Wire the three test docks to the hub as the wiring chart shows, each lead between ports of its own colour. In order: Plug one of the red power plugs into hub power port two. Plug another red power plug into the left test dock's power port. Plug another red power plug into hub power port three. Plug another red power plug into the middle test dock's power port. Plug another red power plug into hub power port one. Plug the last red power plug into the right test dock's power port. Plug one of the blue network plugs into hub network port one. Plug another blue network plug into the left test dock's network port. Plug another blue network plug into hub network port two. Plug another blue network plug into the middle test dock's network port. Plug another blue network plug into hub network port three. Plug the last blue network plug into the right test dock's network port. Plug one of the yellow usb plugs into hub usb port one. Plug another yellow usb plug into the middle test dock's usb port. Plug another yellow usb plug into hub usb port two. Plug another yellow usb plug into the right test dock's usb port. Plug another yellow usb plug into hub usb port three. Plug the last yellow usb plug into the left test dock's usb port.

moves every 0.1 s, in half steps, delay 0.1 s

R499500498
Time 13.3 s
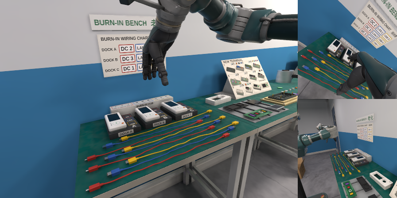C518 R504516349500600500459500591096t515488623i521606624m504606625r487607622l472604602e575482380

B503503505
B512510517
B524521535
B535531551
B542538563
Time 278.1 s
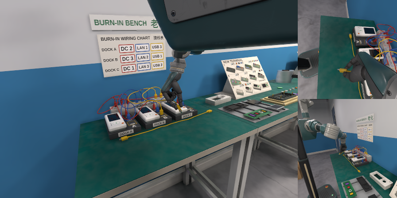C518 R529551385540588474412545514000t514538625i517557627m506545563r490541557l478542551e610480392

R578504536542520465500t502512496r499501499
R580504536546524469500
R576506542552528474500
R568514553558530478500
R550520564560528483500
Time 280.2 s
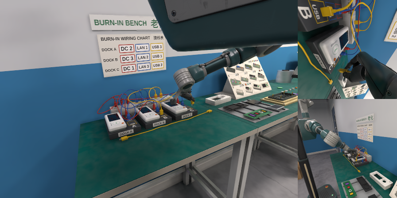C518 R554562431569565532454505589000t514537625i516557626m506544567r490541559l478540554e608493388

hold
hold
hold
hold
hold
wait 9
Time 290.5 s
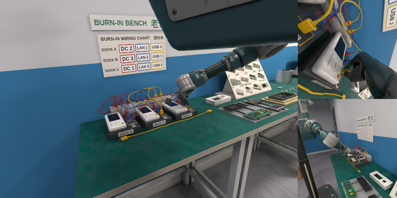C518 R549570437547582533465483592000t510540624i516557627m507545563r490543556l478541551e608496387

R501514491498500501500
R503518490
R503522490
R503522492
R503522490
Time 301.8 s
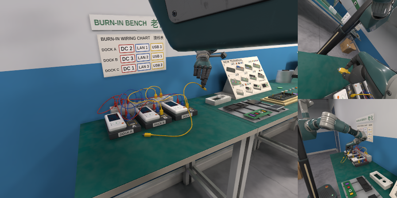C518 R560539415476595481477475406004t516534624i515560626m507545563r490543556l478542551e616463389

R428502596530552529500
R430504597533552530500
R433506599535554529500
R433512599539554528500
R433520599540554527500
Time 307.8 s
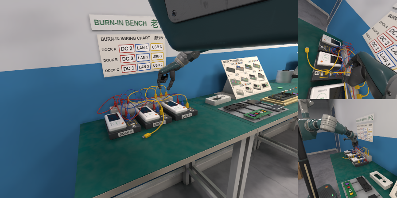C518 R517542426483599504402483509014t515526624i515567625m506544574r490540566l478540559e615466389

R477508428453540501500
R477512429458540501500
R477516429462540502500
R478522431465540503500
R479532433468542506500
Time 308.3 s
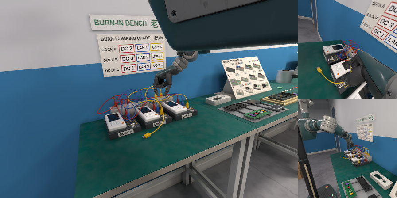C518 R511544408478594474412493547014t515526624i515567625m506544574r490540566l478540559e616468389

R483544438469542510500
R484554442473542514500
R484566446478540515500
R481574450484536515500
R478574459492528507500
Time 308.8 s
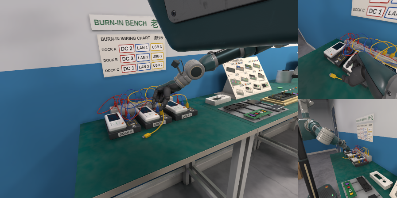C518 R505558393457583464434500575014t515526624i515567625m506544574r490540566l478540559e618486382

R475570469500516500500
R475554480
R480540488502502499500
R490522495
hold
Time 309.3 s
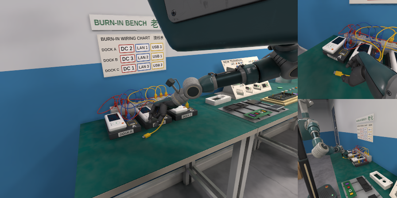C518 R500572387452582467443500582014t515526624i515567625m506544574r490540566l478540559e615511365

R499500498
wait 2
R489514489
R480530482
R474538478
R478536481
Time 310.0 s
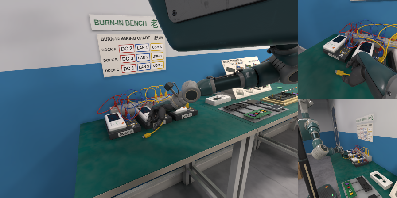C518 R498575386452582467443500582014t515526624i515567625m506544574r490540566l478540559e613516363

R484532487
R490528491
R494514496
hold
R497508497t499505500i500495500
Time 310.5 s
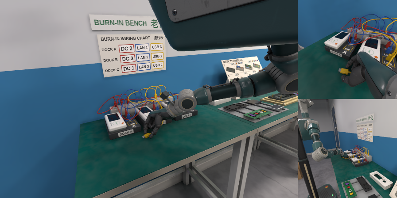C518 R494582383452581467443499582014t516526624i515567625m506544574r490540566l478540559e609521359

hold
Ri500495500
R497508497502502499500t499506500i500495500
Rt499506500i500495500
Rt499507499i501495500
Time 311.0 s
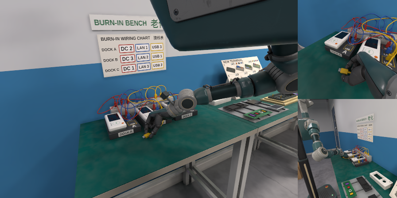C518 R494582383452582467443500582011t516527625i515562626m506544574r490540566l478540559e609522359

Rt499509499i501494500
Rt499509499i501494500
Rt499507498i500497499
Rt499512497i501493497m500500498r500500498l501500499
Rt500517495i502488495m500500497r500500497l501500497
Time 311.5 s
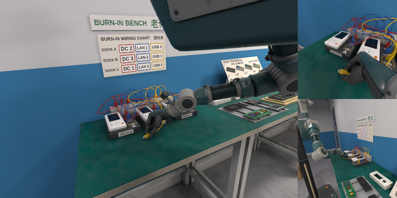C518 R494582383453582467443500582007t516528626i516557626m506544574r490540566l478540559e609522359

R497498499t500520494i502486494m500500497
R501480502m500500497r500500497
R505448507506498500500t501520494i503485494m500500497r500500497l500500498
R511416511514492497500t501514496i502488496m500500497l500500498
R510406509525482493500t501509498i501492498m500500497r500500497l500500498
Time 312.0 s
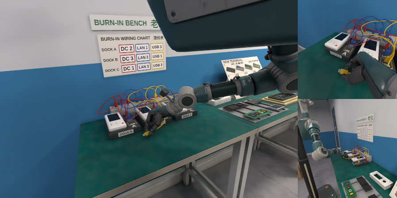C518 R495577384453582468443499582005t515530625i516557625m506544570r490540562l479540556e610520360

R500414504536472488500t501510498i501491497m500500497l500501498
R492428501546466487500t501512497i502488496m500500497r500501497l500501498
R489440498551464487500t501510497i502490496m500500497l500501498
R490448495551464489500t501509498i502491497
R489452494551464493500r499501499l500501499
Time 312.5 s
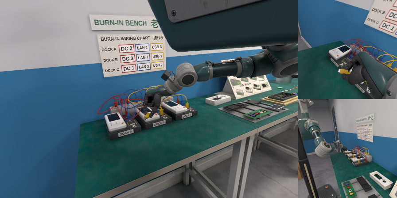C518 R495558387467594488424481563005t516530625i516557626m506544565r490541558l479541553e612510371

R486456497550466496500i501491497r499502499
R483462500550466496500
R477470502547466495500
R474476506547468495500
R469482508545470495500
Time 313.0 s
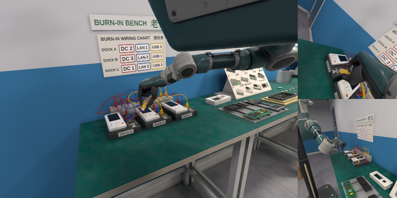C518 R492547388471593521409466524006t516530625i516558626m506544564r490542557l478542552e610505378

R465490509545472494500
R462496512545474494500
R461502515544476492500t501510497i502490497
R460508513544478492500
R462514512544480492500t500509498i501491497
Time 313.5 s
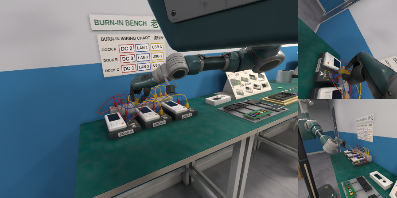C518 R483544393468581549406469488006t516530625i516558626m506544564r490543557l478542552e603508382

R465524509542482492500t500510498i501490497
R471534507542484492500t500509498
R476550505538490492500t501510498
R482562503529498493500t500509498
R487566501521504492500
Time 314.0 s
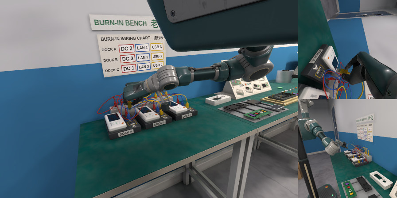C518 R474551397465561571407486466005t516530625i516558626m506544564r490543557l478542552e595516381

R494560496512508491500e479534474
R499548496503508492500e483522483
R499538498
R501528497
R501514497
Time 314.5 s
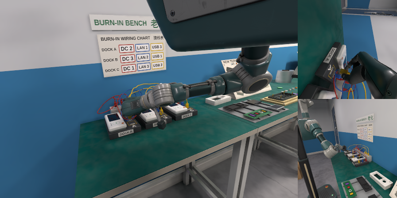C518 R473565397472556577405494469005t516530625i516558626m506544564r490543557l478542552e590525374

hold
hold
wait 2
R501500508504498500500
R502502516508498499500
R501504519506498500500
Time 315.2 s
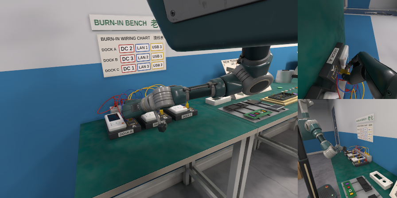C518 R473567398471556578405494469005t516530625i516558626m506544564r490543557l478542552e590525374

R501504513504498500500
R500504506
hold
R499500498
R499500498
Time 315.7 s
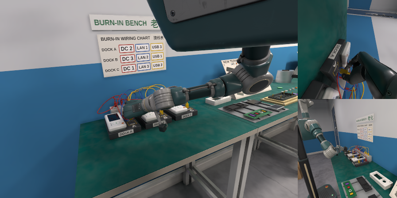C518 R473568401470553579406496467005t516530625i516558626m506544564r490543557l478542552e590525374

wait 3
R500504496502498499500
R502510495
R502512495
R501510497500498500500
R501508497
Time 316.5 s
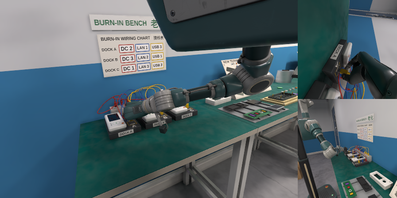C518 R473570401470553579406496466005t516530625i516558626m506544564r490543557l478542552e590525373

R501506497
Rt502510497i502489496
Rt503512497i502487495m500501499
Rt503514496i502485494
Rt503515495i503485494r500501499l500500499
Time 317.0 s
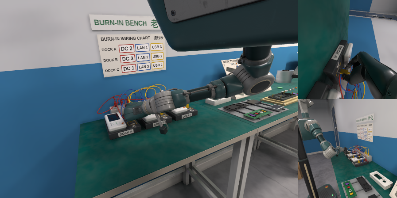C518 R473571401469553579406496465005t515530625i516557626m506544564r490543557l478542552e590525373

Rt503517495i503483494m500500499
Rt503518494i503483493
Rt503518495
Rt503517495
R500502500490502497500
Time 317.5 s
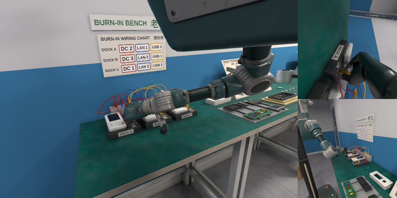C518 R473571401469553579406496465005t515531625i516557626m506545563r490543556l478542551e590525373

R499500503480502493500i503484494
R500500504472500489500
R500500504470498488500
R501500504470500488500
R501500502472500489500
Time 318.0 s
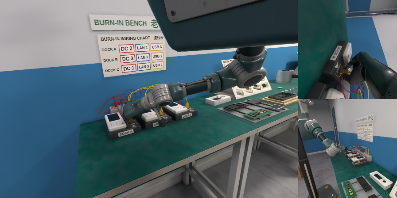C518 R473571401472566569406496466005t515531625i516557626m506545563r490543556l478542551e588519382

R502502499482500492500t504516496i502484494
hold
hold
hold
hold
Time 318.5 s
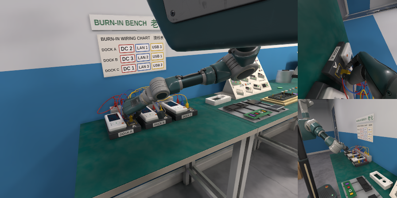C518 R473571402476576560406496467005t515531625i516557626m506545563r490543556l478542551e586515387

R503512497498500501500
R506518498t505524491i505476489m500500501l501500501
R507524497497500503500t506532486i507468483
R506520500t506532486
R506520500499502503500t506532486i507468483
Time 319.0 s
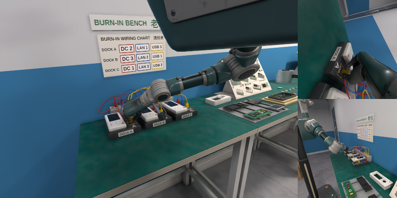C518 R473572402474576560406494467003t516532625i516556625m507545563r490543556l478542551e587515386

R505516502498502501500m500500499l500500499
hold
hold
hold
R503506501t504517495i503482493
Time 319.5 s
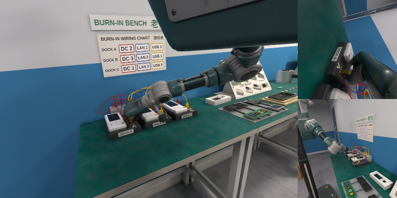C518 R473573401472576559406492467004t514533624i516558626m507545563r490543556l478542551e588516385

R502498499t501500500i500499500
R501494497t500499500i500501500
R500490496t500499500i500501500
R503484490t500498499i500501499
R506474483t500498499i500501499
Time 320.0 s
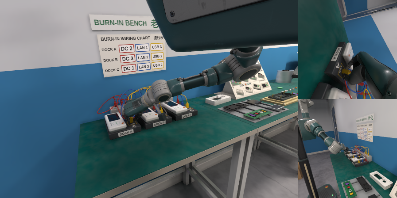C518 R474572401474577559406493467007t515530625i516560626m507545563r490543556l478542551e588515386

R511452472t500494500i499507499m500499504r500498503l501498502
R516430464503500501500t500498501i499505500r500499503l501498505
R532414460515506505500t500495500i499508500m500497506r500498507l500499504
R548414462525512510500t501499500i500503500m500500506r500500504l500499503
R558428472532518511500t500495500i500506500r500500504l500500503e554496467
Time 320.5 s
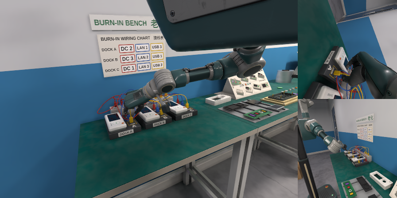C518 R477559395473574562406493468014t514526625i515567626m507543567r490542560l478540554e593512386

R553448482534518511500t500499500i500501500m500501504r500500502
R539466489527514509500t500495500i500505500r500500502l500500503
R526478494520510507500i500503500m500500502r500500502
R514486497512506504500r500499501
R507494495r500499501l501500501
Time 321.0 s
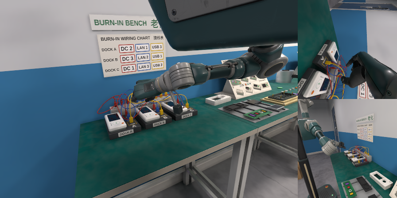C518 R489545392476555580403490478023t515521624i515573626m507543573r490541565l478539559e603512378

Rm499500501r500499501
hold
hold
hold
hold
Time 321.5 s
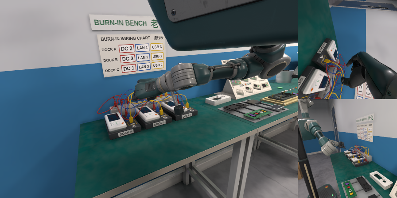C518 R490544391477553582403490479024t515519624i515574626m506543574r490540566l479539559e604512377

hold
hold
hold
hold
hold
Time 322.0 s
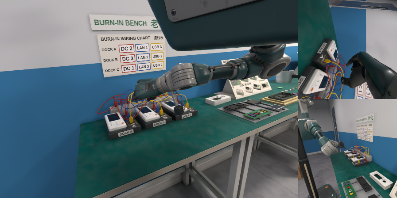C518 R490544391477553582403491479024t515519624i515574626m506543574r490540566l479539559e604512377

done
